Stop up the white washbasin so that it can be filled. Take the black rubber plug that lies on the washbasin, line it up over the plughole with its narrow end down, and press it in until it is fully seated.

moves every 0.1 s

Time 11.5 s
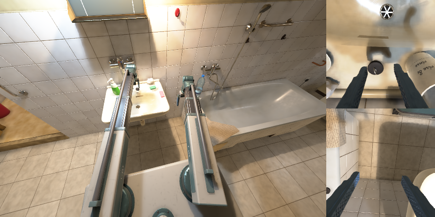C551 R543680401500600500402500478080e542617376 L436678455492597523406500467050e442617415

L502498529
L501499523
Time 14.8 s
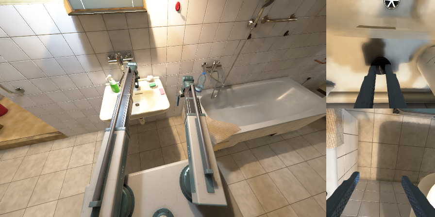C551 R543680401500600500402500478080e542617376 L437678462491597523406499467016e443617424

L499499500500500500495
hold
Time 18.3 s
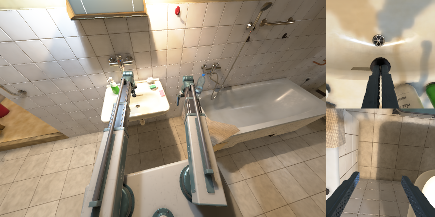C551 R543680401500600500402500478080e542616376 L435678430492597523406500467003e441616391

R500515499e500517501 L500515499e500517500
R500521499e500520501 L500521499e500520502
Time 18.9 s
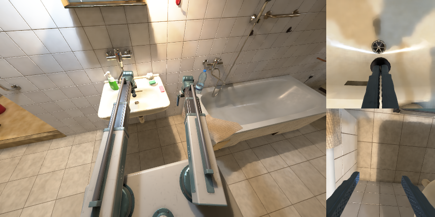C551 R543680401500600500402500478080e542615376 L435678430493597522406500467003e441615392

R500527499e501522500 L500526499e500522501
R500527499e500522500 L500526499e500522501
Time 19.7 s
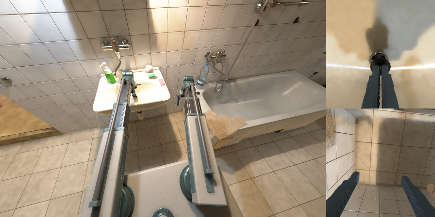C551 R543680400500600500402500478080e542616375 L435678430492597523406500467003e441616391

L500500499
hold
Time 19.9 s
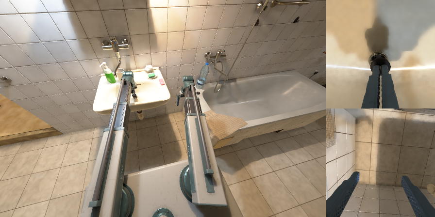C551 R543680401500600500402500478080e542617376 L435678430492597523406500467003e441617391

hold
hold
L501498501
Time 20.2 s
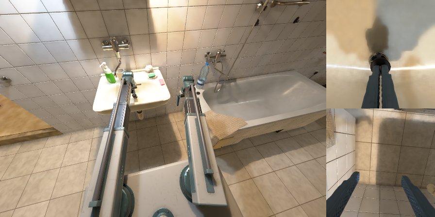C551 R543680401500600500402500478080e542617376 L435678430492597523406500467003e441617391

L502498503
hold
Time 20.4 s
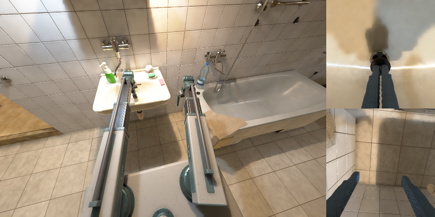C551 R543680401500600500402500478080e542617376 L436678431492597523406500467003e442617392

hold
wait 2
R500499500 L500499499
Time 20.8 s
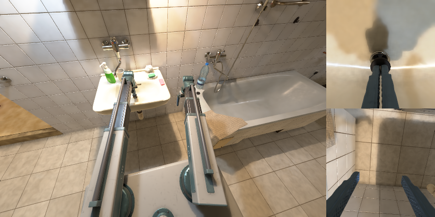C551 R543680401500600500402500478080e542617376 L436678431492597523406500467003e442617392

R500504500e500505501 L500503499e501505500
R500511499e500512500 L500510499e501512500
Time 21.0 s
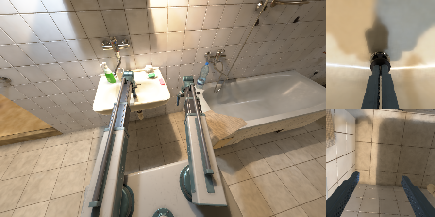C551 R543680401500600500402500478080e542617376 L436678431492597523406500467003e442617392

R500516499e500517500 L500515499e501517500
R500514499e500516500 L500514499e501516501
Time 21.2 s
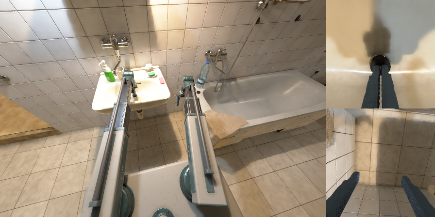C551 R543680401500600500402500478080e542617376 L436678431492597523406500467003e442617392

R499507499e500509500 L500507500e500509501
hold
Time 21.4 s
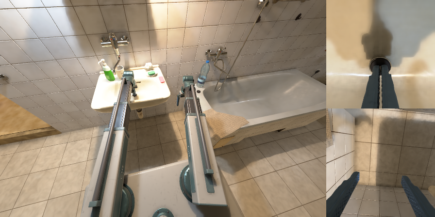C551 R543679401500600500402500478080e542617377 L436677432492597523406500467003e442617393

R499501501
hold
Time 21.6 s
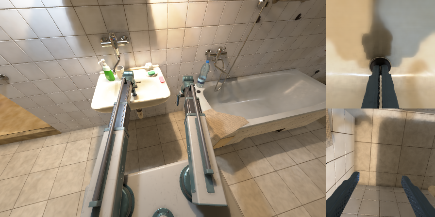C551 R543679401500600500402500478080e542617377 L436677432492597523406500467003e441617393

hold
L500501499
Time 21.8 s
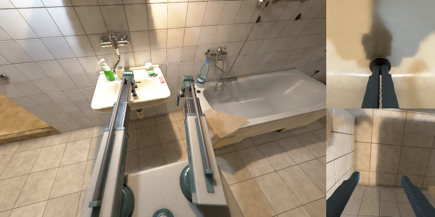C551 R543679401500600500402500478080e542617377 L436677432492597523406500467003e441617393

R500499501 L500499499
R499497501 L500497499500500500500
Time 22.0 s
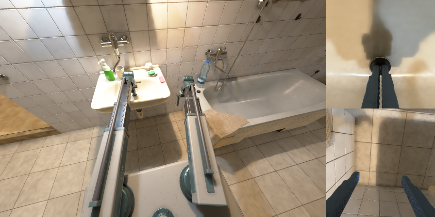C551 R543679401500600500402500478080e542617376 L436677431492597523406500467003e442617393

hold
hold
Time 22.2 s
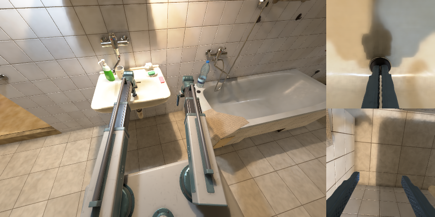C551 R543680401500600500402500478080e542617376 L436678431492597523406500467003e442617392

hold
L500497499500500500537
hold
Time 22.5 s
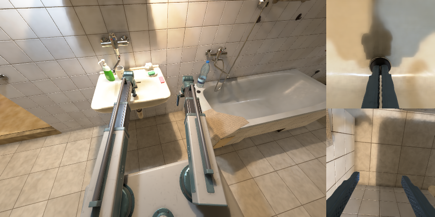C551 R543680401500600500402500478080e542617376 L436678431492597523406500467003e442617392

hold
hold
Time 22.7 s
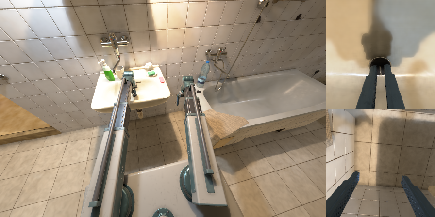C551 R543680401500600500402500478080e542617376 L436678431492597523406500467020e442617392

hold
hold
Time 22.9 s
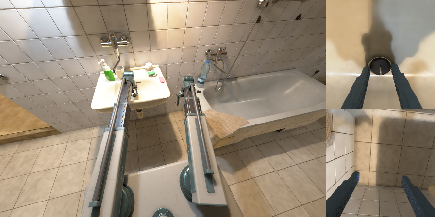C551 R543680401500600500402500478080e542617376 L436678431492597523406500467040e442617392

hold
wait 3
R500496499 L500496499
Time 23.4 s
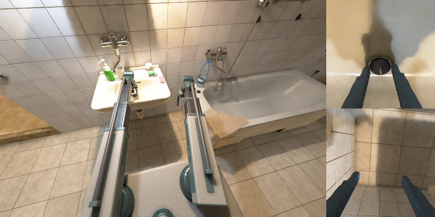C551 R543680401500600500402500478080e542617376 L436678431492597523406500467040e442617392

R500492499e501493500 L500492499e500493501
R500485499e501487500 L500485499e500487501
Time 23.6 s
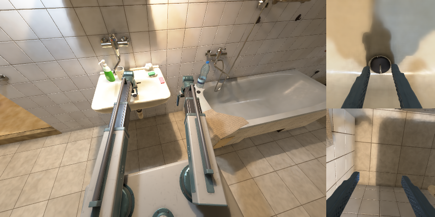C551 R543680401500600500402500478080e542617376 L436678431492597523406500467040e442617392

R500478499e501481500 L500478500e500481500
R500472499e501478501 L499471500e501478499
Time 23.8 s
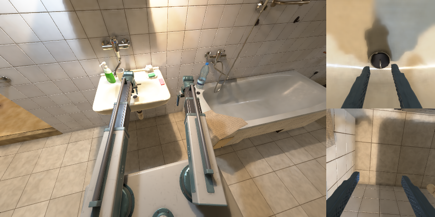C551 R543680400500600500402500478080e542618376 L436678431492597523406500467040e442618392

R500469500e501478501 L499469499e501478497
R500469500e501478501 L500469499e501478497
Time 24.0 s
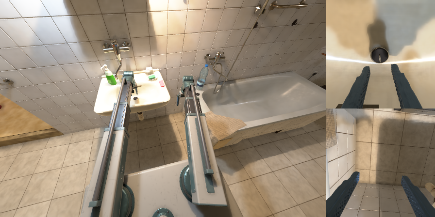C551 R543680401500600500402500478080e542618376 L436678431492597524406500467040e442618391

R500470499e501478500 L500471499e501478500
R500470499e501478500 L500471499e500478501
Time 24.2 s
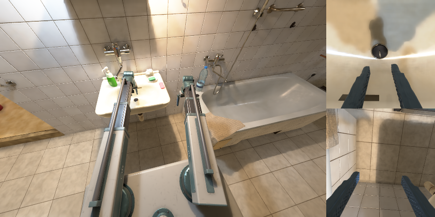C551 R543680401500600500402500478080e542618376 L436678431492597524406500467040e442618391

R500470499e501478500 L500471499e500478500
R500470499e501478500 L500470500e500478500
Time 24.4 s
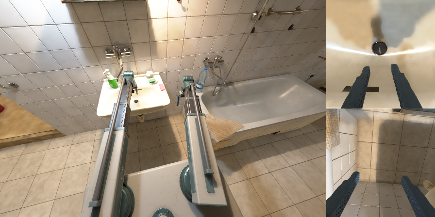C551 R543680401500600500402500478080e542618376 L436678431492597524406500467040e442618391

R500470499e500478500 L500471500e500478500
R500471499e500478500 L500472499e500478500
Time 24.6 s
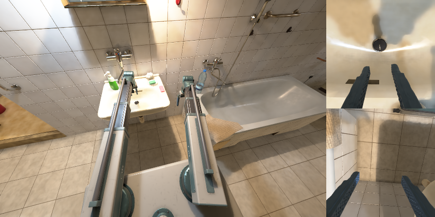C551 R543680401500600500402500478080e542618376 L436678431492597524406500467040e442618391

R500474499e500478500 L500475499e500478502
R500480499e500482500 L500481499e499482503
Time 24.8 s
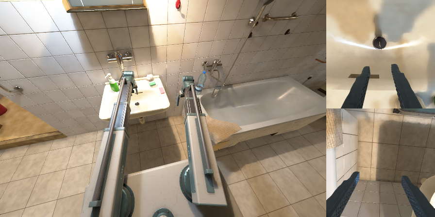C551 R543680401500600500402500478080e542618376 L436678431492597523406500467040e442618391

L500490499
hold
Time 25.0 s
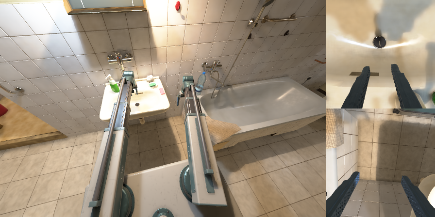C551 R543680401500600500402500478080e542617376 L436678431492597523406500467040e442617392

hold
hold
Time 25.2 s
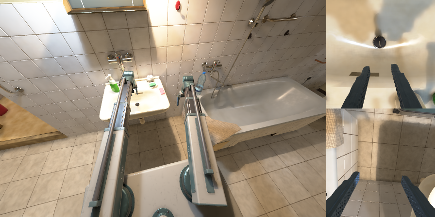C551 R543680401500600500402500478080e542617375 L436678431492597523406500467040e442617392

hold
hold
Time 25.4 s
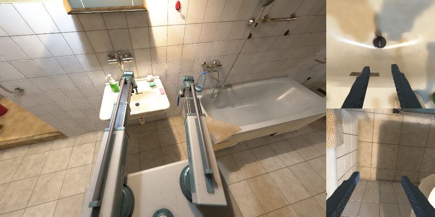C551 R543680401500600500402500478080e542617376 L436678431492597523406500467040e442617392

hold
hold
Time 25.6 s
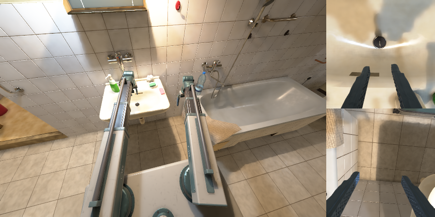C551 R543680401500600500402500478080e542617376 L436678431492597523406500467040e442617392

hold
hold
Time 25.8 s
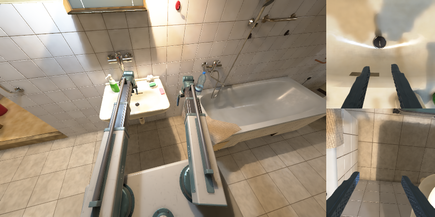C551 R543680401500600500402500478080e542617376 L436678431492597523406500467040e442617392

done
